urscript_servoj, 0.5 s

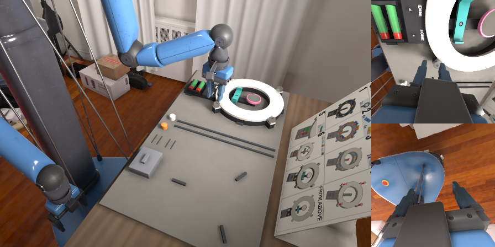R joints -2 -34 86 0 -52 2, 136 -214 553, 0 0 -100, 0 -100 0, 94. L joints 15 1 114 0 -114 70, 418 305 838, 2 1 -100, 100 -10 2, 32. Torso joints 659. Base. Camera 658 -408 1393, -32 65 -69, 88 47 3
servoj([-0.0343, -0.5916, 1.5003, -0.0005, -0.9091, 0.0347]) # right
rq_move(0) # right
servoj([0.2594, 0.0124, 1.9924, -0.0018, -1.9840, 1.2153]) # left
rq_move(168) # left
set_torso([0.659])
set_base([0.000, 0.000, 0.0000])

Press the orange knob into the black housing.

servoj([-0.0358, -0.5912, 1.5000, -0.0003, -0.9093, 0.0360]) # right
servoj([-0.0456, -0.1887, 2.1936, -0.0043, -1.9870, 1.3362]) # left
set_base([0.000, 0.000, 0.0002])
